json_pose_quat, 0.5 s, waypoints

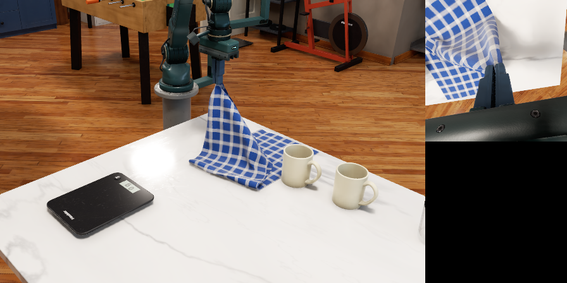R 446 -223 1133, 0 0 -100, -100 -3 0, 2. Camera 1326 -1128 1613, -62 63 -48, 70 71 2
{"arm": {"position": [0.446, -0.223, 1.133], "rotation": [0.001, -0.718, 0.696, 0.001], "gripper": 0.002}}

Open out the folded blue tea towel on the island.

{"arm": {"position": [0.480, -0.378, 1.140], "rotation": [0.006, -0.716, 0.693, -0.088], "gripper": 0.000}}
